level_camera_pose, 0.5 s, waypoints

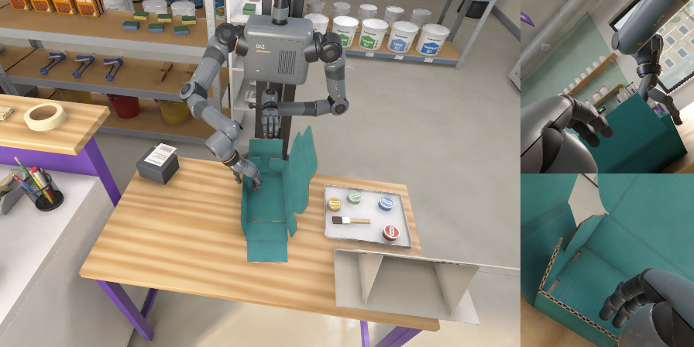R -26 911 801, -7 100 1, 99 7 -7, 39, tips 17 23 123, 26 77 124, 6 80 124, -16 85 121. L 59 871 1031, 0 65 -76, -4 76 65, 72, tips 17 -2 124, 28 -91 125, 6 -91 124, -17 -91 121. Base. Camera 1752, 3 73 68, 100 -3 0
R494728450493600501599507493039t500500500i500500500m500500500r500500500 L515718508500565424496576565072t500500500i500500500m500500500r500500500 B500500500

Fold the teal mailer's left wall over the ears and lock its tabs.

R496731443495600500600505496050t500491500i500503500m500501500r500497500 Lr500501500
